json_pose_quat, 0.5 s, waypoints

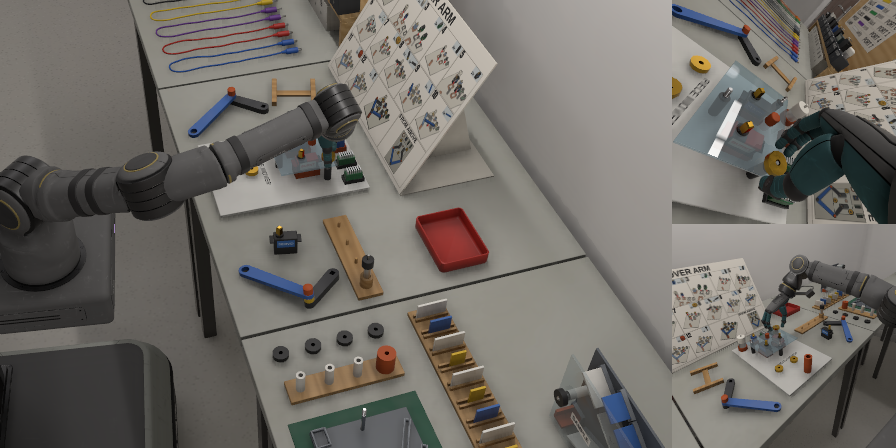R 580 68 66, 1 0 -100, 18 98 0, 34, tips 12 15 104, 18 62 105, 3 63 105. Camera 353 -1159 1134, 14 69 -71, 99 -16 4
{"arm": {"position": [0.580, 0.068, 0.066], "rotation": [0.003, 0.092, 0.996, 0.002], "gripper": 0.034, "thumb": [0.012, 0.015, 0.104], "index": [0.018, 0.062, 0.105], "middle": [0.003, 0.063, 0.105]}}

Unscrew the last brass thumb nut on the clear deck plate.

{"arm": {"position": [0.582, 0.067, 0.078], "rotation": [0.003, 0.147, 0.989, 0.002], "gripper": 0.037, "index": [0.018, 0.064, 0.105], "middle": [0.003, 0.064, 0.105]}}
